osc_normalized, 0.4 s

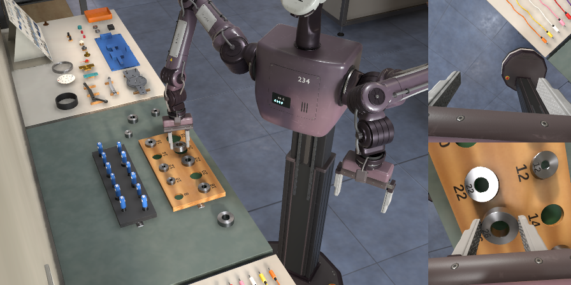R 113 -454 46, 12 11 -99, 67 -74 0, 52. L 428 321 401, 0 0 -100, 0 -100 0, 110. Base. Camera 1445 519 1350, -67 -41 -62, -51 86 -1

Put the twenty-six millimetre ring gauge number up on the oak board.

[-0.106, -0.062, -0.065, -0.001, -0.010, -0.001, 0.24, 0.001, -0.003, 0.000, 0.000, 0.000, 0.000, -1.00, 0.000, 0.000, 0.000]
